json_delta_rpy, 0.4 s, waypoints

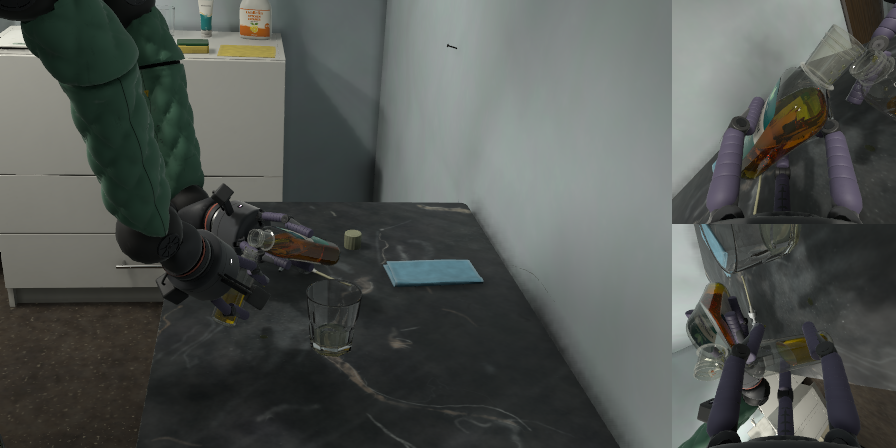R 530 81 81, 45 59 -67, -5 -74 -68, 51. L 612 142 111, 72 -70 -1, -69 -72 -9, 55. Camera 535 -913 648, 11 90 -42, 99 -10 5

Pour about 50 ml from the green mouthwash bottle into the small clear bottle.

{"right": {"position": {"x": 0.0, "y": 0.0, "z": 0.1}, "grip": 0.41}, "left": {"position": {"x": -1.9, "y": -1.1, "z": -3.7}, "rotation": {"roll": -2.0, "pitch": 2.3, "yaw": 0.0}, "grip": 0.44}}
